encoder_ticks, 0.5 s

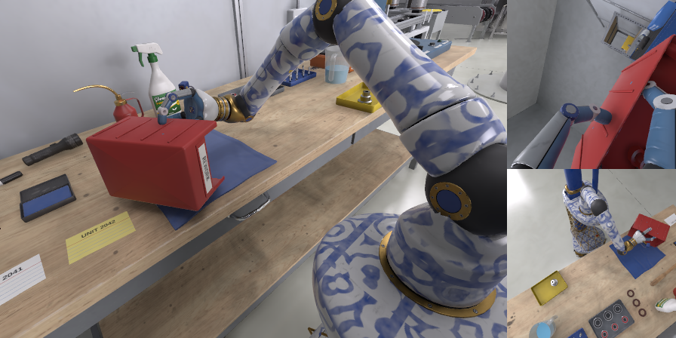R joints 20 54 24 90 83 94 44, 562 207 1114, -5 95 31, -8 31 -95, 89, tips 0 22 121, 52 42 145, -52 43 145. Torso joints 522. Camera 57 353 1306, 64 -49 -60, -65 -75 -8
2275,2660,2321,3076,2997,3120,2554,89,0,22,121,52,42,145,-52,43,145,522

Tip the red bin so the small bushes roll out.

2308,2756,2370,3053,3073,3193,2626,74,0,33,102,51,28,147,-51,30,147,522
